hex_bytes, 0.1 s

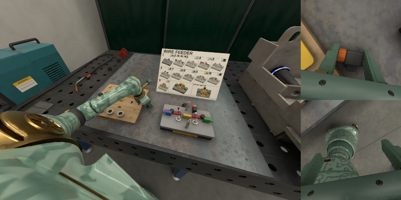R 306 160 15, 0 100 0, 82 0 -57, 110. L -8 468 459, 40 87 31, 48 9 -87, 43. Base. Head 35 44. Camera 493, 0 70 72, 100 0 0

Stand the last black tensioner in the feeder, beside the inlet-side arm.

800800800800800800000800800800800800800B0A800800800800800
